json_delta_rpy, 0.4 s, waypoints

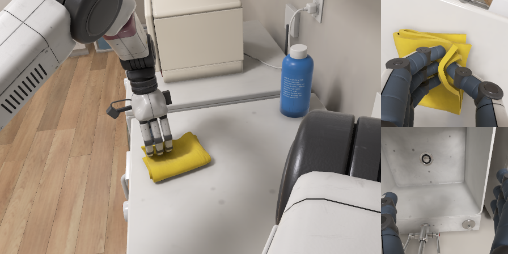R 507 22 547, 0 0 -100, 0 100 0, 126, tips 0 -75 145, 23 74 147, 0 74 147, -23 74 147. L 376 641 343, 4 -20 -98, -20 96 -20, 7, tips 0 11 145, 23 -8 146, 0 -13 147, -23 -10 147. Camera 430 -74 901, 3 81 -58, 99 -11 -9

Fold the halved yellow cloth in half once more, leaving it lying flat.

{"right": {"position": {"x": 0.0, "y": 0.0, "z": 0.1}}, "left": {"position": {"x": 0.0, "y": -4.0, "z": -2.5}, "grip": 0.00, "thumb": {"thumb_x": 0.0, "thumb_y": -1.5, "thumb_z": -0.5}, "index": {"index_x": 0.0, "index_y": 0.8, "index_z": -0.1}, "middle": {"middle_x": 0.0, "middle_y": 3.3, "middle_z": -1.1}, "ring": {"ring_x": 0.0, "ring_y": 0.3, "ring_z": 0.1}}}
